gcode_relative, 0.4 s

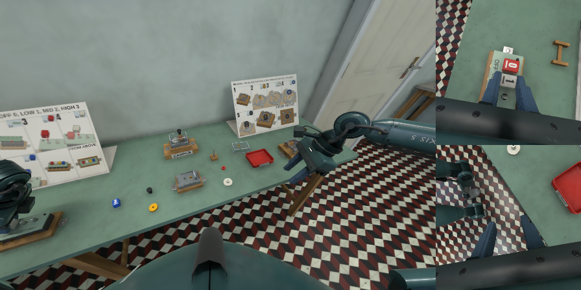R 401 -254 128, 2 40 -92, 100 -7 -1, 42. L 304 596 65, -16 55 -82, 96 29 1, 26. Base. Camera 113 -4 511, 75 -3 -66, -4 -100 0

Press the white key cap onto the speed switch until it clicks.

T2 G91 G1 X-0.6 Y0.3 Z-4.3 A0.0 B0.0 C0.0 S13.5
